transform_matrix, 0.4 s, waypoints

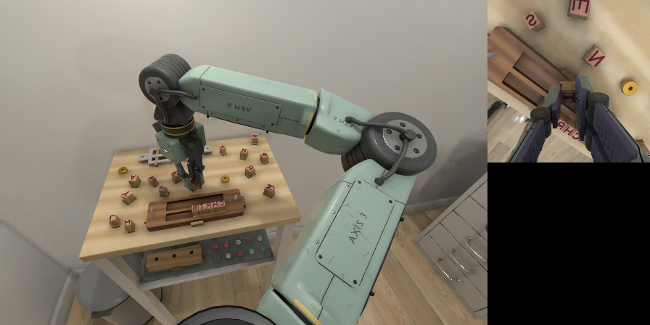R 619 40 81, 1 0 -100, 65 -76 1, 15. Base. Camera 237 -16 476, 72 -14 -68, -19 -98 0
matrix: 0.760 0.650 0.009 0.619 0.650 -0.760 -0.002 0.040 0.006 0.008 -1.000 0.081; gripper: 0.015
base: 0.000 0.000 0.000

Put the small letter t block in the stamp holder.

matrix: 0.549 0.836 0.004 0.601 0.836 -0.549 0.002 0.046 0.004 0.002 -1.000 0.082; gripper: 0.012
